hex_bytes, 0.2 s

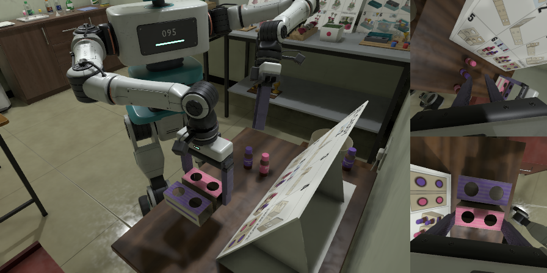R -18 508 489, 1 100 3, -77 -1 64, 111. L 133 422 645, -17 85 -49, 2 -50 -87, 38. Camera 582, -3 58 82, 100 5 0

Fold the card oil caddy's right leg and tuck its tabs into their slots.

8157F889D7FF80E7DA35D8417E585B7F78A6BA7ACC
